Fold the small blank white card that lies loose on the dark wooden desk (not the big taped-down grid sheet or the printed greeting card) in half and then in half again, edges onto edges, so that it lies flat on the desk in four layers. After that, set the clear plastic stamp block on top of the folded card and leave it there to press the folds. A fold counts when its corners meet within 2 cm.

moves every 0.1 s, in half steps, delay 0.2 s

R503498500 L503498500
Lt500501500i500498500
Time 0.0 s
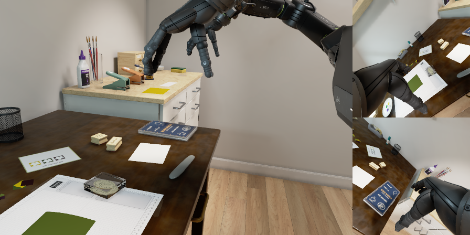C517 R527515491500600500404500528081t513490603i518589604m503590605r489590602l476588586e617478518 L503515367500600500596500472081t513510603i518411604m503410605r489410602l476412586e566464296

Lt500507497i500492496m500495498r500498499
Lt500514493i500488493m500490494r500492496l500496497
L501500498t499517489i500483489m500483488r500486492l499491493
Lt499515488i500484488m500487490r500485490l498485486
R501500498 Lt500508492m500491493l498487488
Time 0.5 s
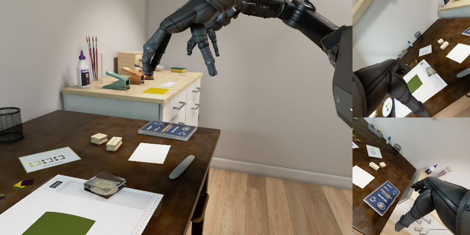C517 R527515491500600500404500528081t513490603i518589604m503590605r489590602l476588586e617478518 L503515367500600500596500472081t513519599i518405601m503404602r489405600l477411585e566464296

Lt501504495i500493493m500494495r500494495
Li500497496r500495495
Lm500497498
L502498497l499497497
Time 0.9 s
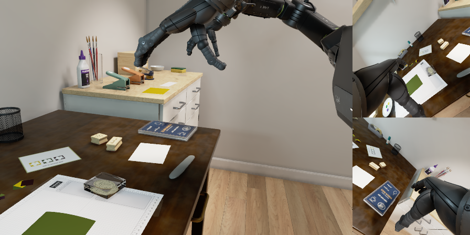C517 R527515491500600500404500528081t513490603i518589604m503590605r489590602l476588586e617478518 L503515367500600500596500472081t513531589i518390591m503391592r489392591l475399575e566465296

L497498488503494500500
L489496469507488501500l499497496
L479496443512478501500l499497497e519524469
L472498418519470502500l500498497e529536456
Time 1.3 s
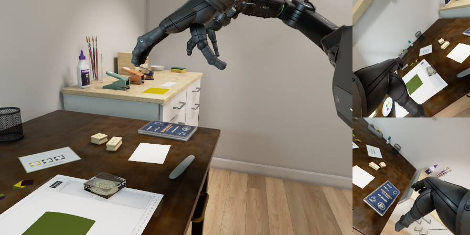C517 R527515491500600500404500528081t513490603i518589604m503590605r489590602l476588586e617478518 L502515366500600501596500473081t513531589i518390589m503389591r489389587l474397572e566465295

L468506397524464498500e533552447
L467520386530458498500e535570441
L468538381535454494500e535590439
L470562388539454489500e527610442
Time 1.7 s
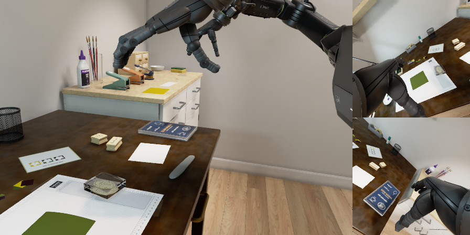C517 R527515491500600500404500528081t513490603i518589604m503590605r489590602l476588586e617478518 L497515352499599513600502491081t513531589i518390589m503389591r489389587l474395569e570471288

L471588407543456483500e511628453
L473614441546462480500e495642468
L471636485547470476500
L473648542545480472500e449652511
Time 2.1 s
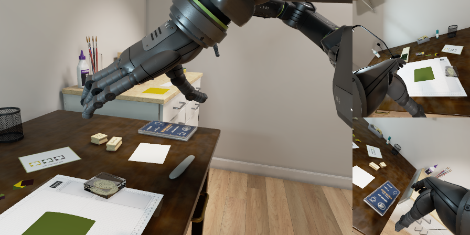C517 R527515490500600500404500528081t513490603i518589604m503590605r489590602l476588586e617478518 L491526334500593537598493518081t513531589i518390589m503389591r489389587l474395569e575490278

L474648599539492469500e425654538
L477634660530506470500e400642567
L485614706520518475500e381612595
L497588738509528479500e370578619
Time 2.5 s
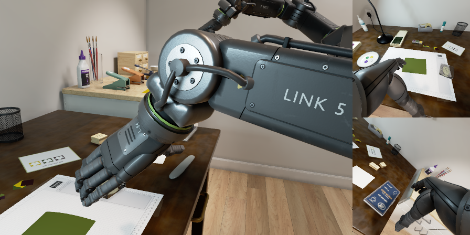C517 R527515490500600500404500528081t513490603i518589604m503590605r489590602l476588586e617478518 L486551343510579561592470524081t513531589i518390589m503389591r489389587l474395569e568516278

L513562751495534486500e366538637
L528540747484538498500e370504652
L539524727474540508500e383470655
L541512699467540517500e400444655
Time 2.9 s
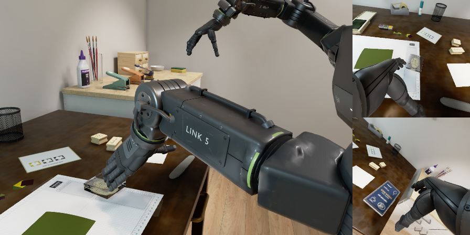C517 R526515491500600500404500528081t513490603i518589604m503590605r489590602l476588586e617478518 L487567384530573561590457507081t513531589i518390589m503389591r489389587l474395569e547532297

L537502665459536527500e420424653
R503498500 L528496630456530534500e441410641
L517492599458526538500e461408629
L503488571461520541500e476410613
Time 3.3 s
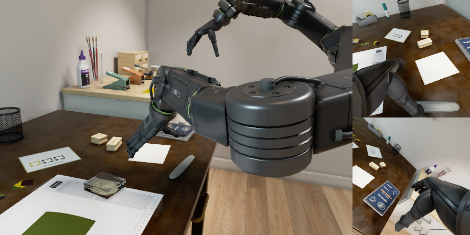C517 R527515491500600500404500528081t513490603i518589604m503590605r489590602l476588586e617478517 L493570417534587536594467493081t513531589i518390589m503389591r489389587l474395569e529525324

L493482548464516540500e490416601
L488480531469512537500e499428580
L485480519475508532500e504442564
L486482512482506524500e506456545
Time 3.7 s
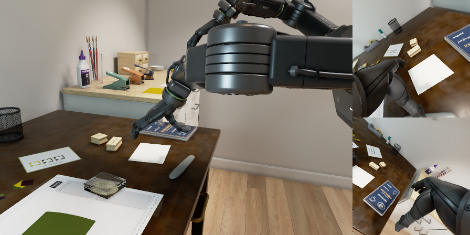C517 R527515491500600500404500528081t513490603i518589604m503590605r489590602l476588586e617478518 L493569429514598511598487486081t513531589i518390589m503389591r489389587l474395569e523509345

L491488505491504515500e504474531
L496492502
hold
L502498497499500502500
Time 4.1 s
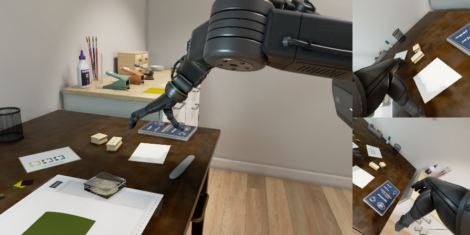C517 R527515491500600500404500528081t513490603i518589604m503590605r489590602l476588586e617478518 L490566431501600500599499484081t513531589i518390589m503389591r489389587l474395569e524500354

hold
hold
L492516517497500500500t500498503i500503503m500503503r500503503l501502503
L484536533t500492507i500508507m500509507r500508507l502506508
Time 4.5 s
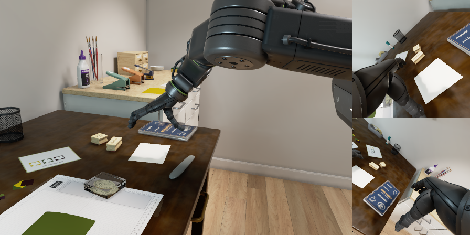C517 R527515491500600500404500528081t513490603i518589604m503590605r489590602l476588586e617478518 L490566431500600500599500484081t513531589i518390589m503389591r489389587l474395569e524499354

L477558546494500501500t500489509i500512509m500512509r500511509l502509510
L476568547493500502500t500490507i500511507m500510507r500510508l502509509
L482574539495500504500i500506504r500506504l501504504
L489572527495500504500t500497502i500501500m500501500r500503502l500502502
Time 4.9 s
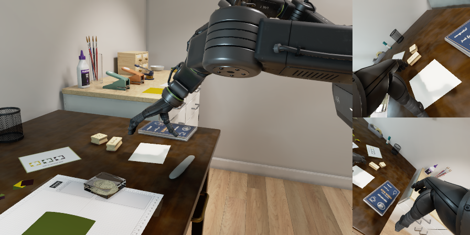C517 R527515491500600500404500528081t513490603i518589604m503590605r489590602l476588586e617478518 L487573437500600497599500484081t513523596i518399597m503399598r489398595l476401577e525503361

L496556512t500493503i500508503m500505501e510534536
L500538503t500504498i500501501m500501501e507520521
L501524498t500501500
L501520498t500490503i500502501m500502501
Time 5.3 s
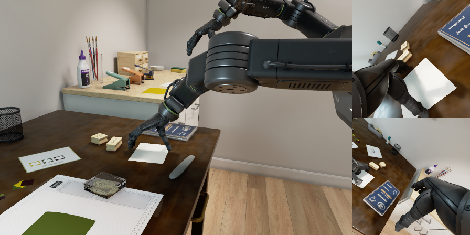C517 R527515491500600500404500528081t513490603i518589604m503590605r489590602l476588586e617478518 L485584441499600494599500484081t513516600i518406600m503404600r489402598l476405580e527512370

Lt499500500i500499500m500499500
Lt500497501i500502501m500502501
L500508497t500491503i500505502m500505502r500507504l500507505
Lt500492503i500505502r500508504
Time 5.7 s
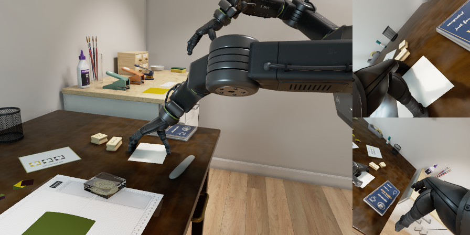C517 R527515491500600500404500528081t513490603i518589604m503590605r489590602l476588586e617478518 L485586442498600494599501484081t513517600i518405601m503403601r489402598l476405580e527514372

Lt500495502i500503501m501504502
Lt500498501i500500501m501503502
L501506496t500491503i500504502m501504502
L501502496t500483504i500508502m501507502r500501500l500501501
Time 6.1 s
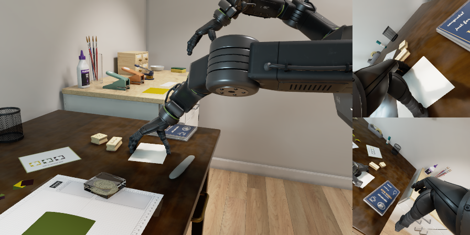C517 R527515491500600500404500528081t513490603i518589604m503590605r489590602l476588586e617478518 L485586442498600494599501484081t512516600i517407602m503404601r489409602l476411585e527514372

Lt500478504i500512503m501510503r500502500l500502501
L500500497t500479504r500502500
Lt501483503
Lt501482504i500509504m500508503r500505500l500503502
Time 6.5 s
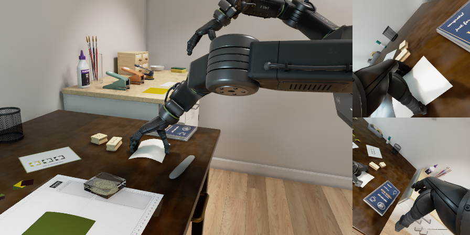C517 R527515491500600500404500528081t513490603i518589604m503590605r489590602l476588586e617478518 L485586442498600494599501484081t512509602i517413604m503409603r490411602l476413586e527513372

Lt501481504i500510503m500509502r500506500l500504503
hold
L501510496r500503500
Li500507500m500504500r500505500l501504502
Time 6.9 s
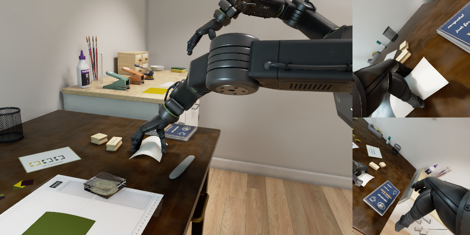C517 R527515491500600500404500528081t513490603i518589604m503590605r489590602l476588586e617478518 L485585442498600494599501484069t511500606i517419607m503417606r490417602l476417588e527513371

Lt502495501i500502500m500501500
Lt502499500i500499499
Lt502502500i501497499m500498500
Lt502503500i501497499r500501500
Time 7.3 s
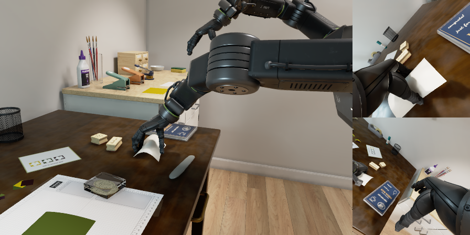C517 R527515491500600500404500528081t513490603i518589604m503590605r489590602l476588586e617478517 L485585442498600494599501484061t511496607i517424608m504421606r490422602l477421590e527513371

Lt502504499i501496498
L502510497t501497501i500499499m500501500
L502506497t501488501i500503499m500503500
L502504497t501484501i500506499m500504499
hold
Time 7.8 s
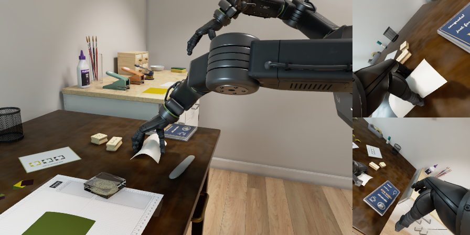C517 R527515491500600500404500528081t513490603i518589604m503590605r489590602l476588586e617478517 L485585442498600494599501483064t512498606i517424608m504420606r490423602l477421590e527513371

L501504496t502486500m500502500
L501504496t502487499i500504499m500502500r500502500l500502501
Lt502487498i500504499m500503500r500503500l500503501
L500504497m500503500r500503500l500503501
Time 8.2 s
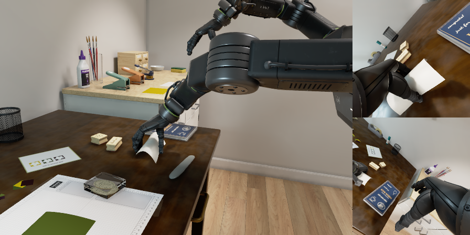C517 R527515491500600500404500528081t513490603i518589604m503590605r489590602l476588586e617478517 L486585442498600494599501483053t511492607i517429607m504424605r490423602l477421590e527513371

Lt502489498i500505500m500504500r500504500l500504501
Lt502484495i500511498m500511499r500508500l500507500
Lt502481494i500515497m500515498r500513500l500512500
Lt501485495i500515497m500514499r500514500l500514500
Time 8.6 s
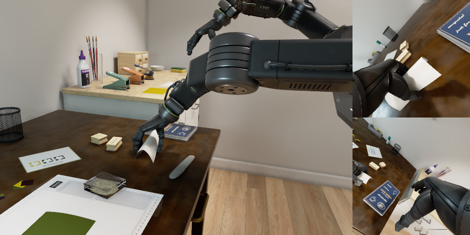C517 R527515491500600500404500528081t513490603i518589604m503590605r489590602l476588586e617478517 L485585441499600494599500483042t512484605i517432606m504427605r490426602l477425592e527513371

Lt501491497i500511498m500510499r500512500l500511500
Lt500494499i500508499m500507500r500509500l500509500
R502498497 Lt500495499i500506499m500506499r500507500l500507500
Lt500495499i500505499r500505500
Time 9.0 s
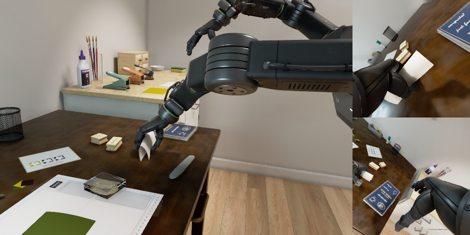C517 R527515491500600500404500528081t513490603i518589604m503590605r489590602l476588586e617478518 L485585441498600494599501484008t514466600i517447603m504443604r490441602l477440592e527513371

Lt500495498i500505499m500504499r500505500l500505500
Lt500495498i500505499m500504500r500504500l500504500
Lt500494498i500506499r500504500
Lm500503500l500503500
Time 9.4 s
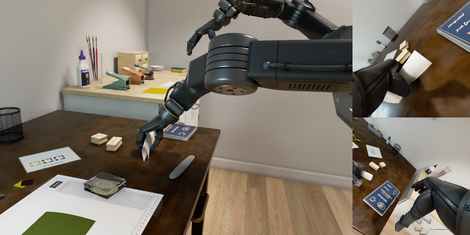C517 R527515491500600500404500528081t513490603i518589604m503590605r489590602l476588586e617478518 L485585441498600494599501484000t514463600i517451603m504449603r490449602l477447592e527513371

Lt501493498i500507498m500503500r500503500l500503500
Lt501492497i500508498m500503500r500503500l500503500
L502498497t501491497
Li499509497m500503499r500502500l500502500
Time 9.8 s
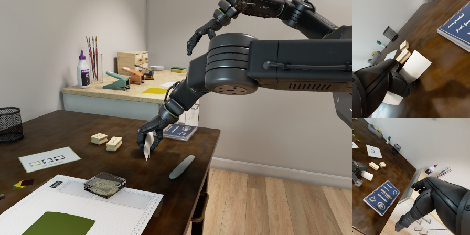C517 R527515491500600500404500528081t513490603i518589604m503590605r489590602l476588586e617478518 L485585441498600494599501484000t514463601i517452604m504452603r490453602l477451592e527513371

Lt500490496i499510497m500504499r500502500l500502500
Lt500489496r500502500l500502500
Lm500504499r500502500
Lt501488495i500511496r500502500l500502500
Lm500505499r500502500
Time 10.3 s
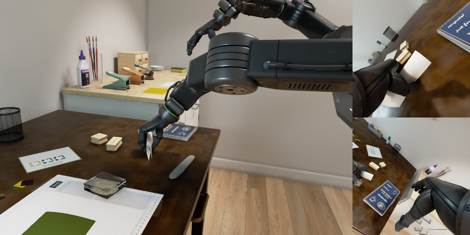C517 R527515491500600500404500528081t513490603i518589604m503590605r489590602l476588586e617478518 L486585441498600494599501483000t514463602i517452605m503454604r490457602l477455592e527513371

Lt500490496i499510497m500503499r499500500l499500500
Lt499503500i499498500m500492501r499490501l497490502
Lt498522503i500482501m500479502r499475501l499479502
Lt498530502i500477500m500475501r499473500l501474500
Lt499527502i500474500m500483500r501481499l502483499
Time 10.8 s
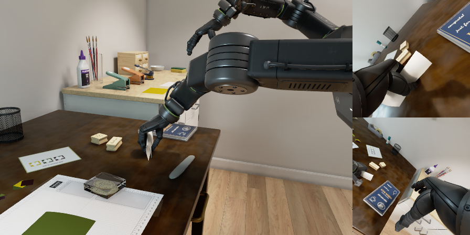C517 R527515491500600500404500528081t513490603i518589604m503590605r489590602l476588586e617478518 L486585441498600494599501483000t514464602i517452605m503451605r489453603l475451593e527513371

Li500479498m500489499r501489498l501489498
Li500485498r501495499l501494498
Li500495499
L502500497i500503501
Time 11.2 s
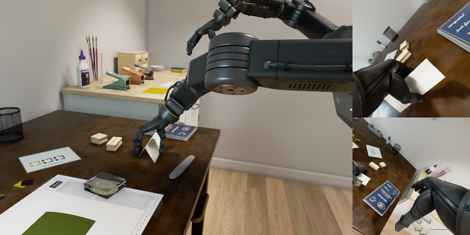C517 R527515491500600500404500528081t513490603i518589604m503590605r489590602l476588586e617478518 L485585441498600494599501484053t512493605i518424605m503429606r489428602l476428593e527513371

Lt500502499i500506501
L502498497i500505501
L501494498
L501488498t500502500
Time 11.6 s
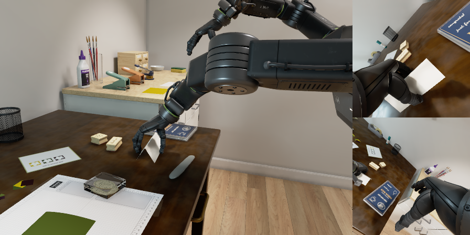C517 R527515491500600500404500528081t513490603i518589604m503590605r489590602l476588586e617478518 L486585441498600494599500484055t513494604i518425605m503427605r489427602l477428592e527513371

L501480498t500500501i500501500
L501472498
L501468498t500499500
L501472498
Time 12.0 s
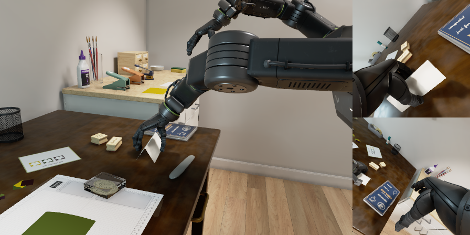C517 R527515491500600500404500528081t513490603i518589604m503590605r489590602l476588586e617478518 L486583441498600494599501484056t512495604i518427605m503427605r489427602l477428592e527512370

L502482497
hold
hold
hold
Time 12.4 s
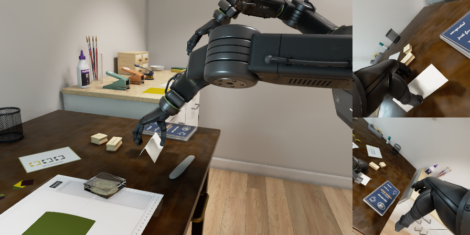C517 R527515491500600500404500528081t513490603i518589604m503590605r489590602l476588586e617478518 L486579441498600494599501483055t512494604i518427605m503427605r489427602l477428592e526509370

Lt500495500i500505500m500505500r500505500l500501499
Lt500494500l500502499
Lt500494500i500505500m500505500r500505500
Lt500495500i500505500m500505500r500505500l499500499
Lt500496500i500505500m500505500r500505500l499502499
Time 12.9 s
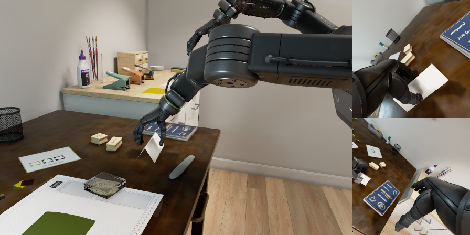C517 R527515491500600500404500528081t513490603i518589604m503590605r489590602l476588586e617478518 L486579441498600494599501484047t513490604i517431605m503431605r489431602l478430593e526509369

Lt500496500i500505500m500505500r500505500l500504500
Lt500496500i500505500m500505500r500505500l500505500
Lt500496500i500505500m500505500r500505500l500505500
Lt500496500i500505500m500505500r500505500l500505500
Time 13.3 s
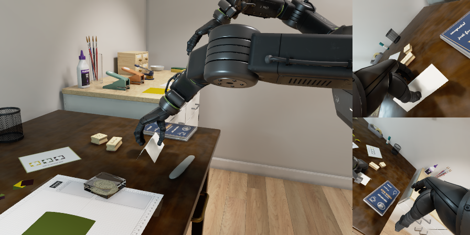C517 R527515491500600500404500528081t513490603i518589604m503590605r489590602l476588586e617478518 L486579441498600494599501484036t513486604i517437605m503437605r489436602l477433592e526509369

Lt500496500i500505500m500505500r500505500l500505500
Lt500496500i500505500m500505500r500505500l500505500
Lt500496500i500505500m500505500r500505500l500505500
Lt500496500i500505500m500506500r500505500l500505500
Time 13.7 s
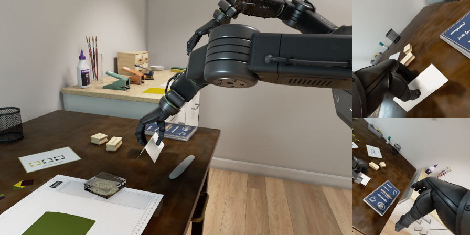C517 R527515491500600500404500528081t513490603i518589604m503590605r489590602l476588586e617478518 L486579441498600494599501484025t513481604i517443605m503443605r489443602l477439592e526509369

Lt500496500i500505500m500506500r500505500l500505500
Lt500496500i500505500m500506500r500505500l500505500
Lt500496500i500505500m500506500r500505500l500505500
Lt500495500i500506500m500506500r500505500l500505500
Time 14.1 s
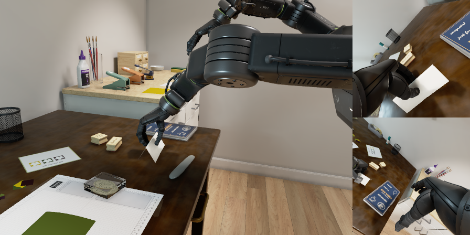C517 R527515491500600500404500528081t513490603i518589604m503590605r489590602l476588586e617478518 L486579441498600494599501484015t513477605i517449605m503449606r489449602l477445592e526509369

Lt500494500i500506500m500507499r500505500l500505500
Lt499494500i500507500m500507499r500505500l500505500
Lt499493500i500507499m500507499r500505500l500505500
Lt499492499i500507498m500506499r500505500l500505500
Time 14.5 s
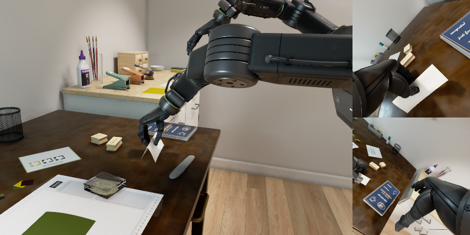C517 R527515491500600500404500528081t513490603i518589604m503590605r489590602l476588586e617478518 L486579441498600494599501484007t513474605i518454606m503455606r489455602l477451592e526509369

Lt500491499r500505500l500505500
Lt500491499l500505500
Lt500493498m501503499
Lt501484494i499509496m501506497
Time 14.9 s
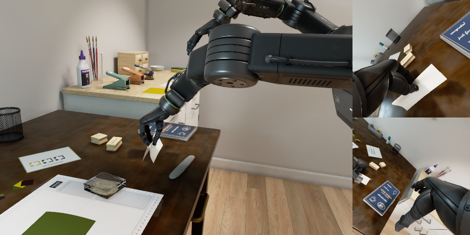C517 R527515491500600500404500528081t513490603i518589604m503590605r489590602l476588586e617478518 L486579441498600494599501484000t513470606i518458605m502460606r489460603l476457592e526509369

Lt502477490i498513494m502508496
Lt502474489i498514494
Lm501508496
hold
